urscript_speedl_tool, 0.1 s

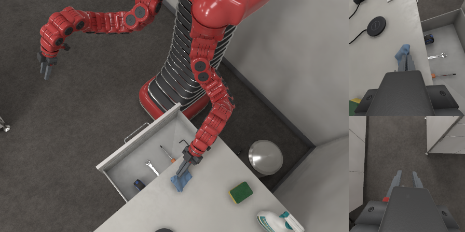R -507 1098 597, -40 87 -30, -59 0 81, 29. L 130 1155 156, -40 72 -57, -62 25 74, 3. Camera 1395, 9 93 35, 100 -9 0

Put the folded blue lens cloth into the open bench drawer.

speedl(in_tool([0.000, 0.000, 0.000, 0.00, 0.00, 0.00]), a=5) # right
rq_move(163) # right
speedl(in_tool([0.084, -0.033, -0.070, -0.14, 0.01, 0.03]), a=5) # left
rq_move(237) # left
